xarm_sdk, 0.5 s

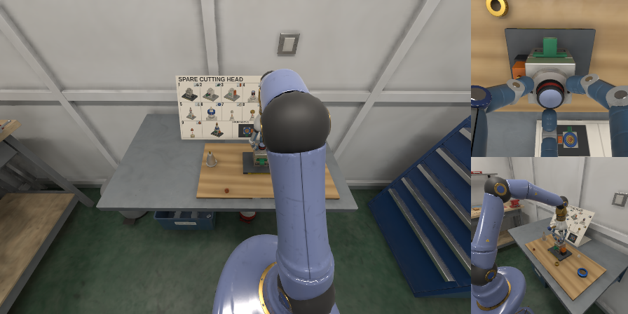R 529 12 133, 0 0 -100, 54 84 0, 40, tips 0 -27 147, 25 14 146, -24 14 147. Base. Camera 18 147 647, 66 -3 -75, -5 -100 0
arm.set_servo_cartesian([529.3, 11.8, 133.2, -179.9, -0.1, 147.1])
arm.set_gripper_position(239)
arm.move_thumb(0.0, -27.5, 146.6)
arm.move_index(24.7, 14.2, 146.3)
arm.move_middle(-24.3, 13.8, 146.7)
base.move(0.0, 0.0, 0.0)

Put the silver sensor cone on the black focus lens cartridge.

arm.set_servo_cartesian([531.5, 13.8, 143.4, -179.9, -0.1, 147.6])
arm.set_gripper_position(264)
arm.move_thumb(0.0, -29.5, 146.5)
arm.move_index(26.1, 15.1, 146.3)
arm.move_middle(-25.6, 14.7, 146.7)
base.move(0.1, 0.2, 0.0)
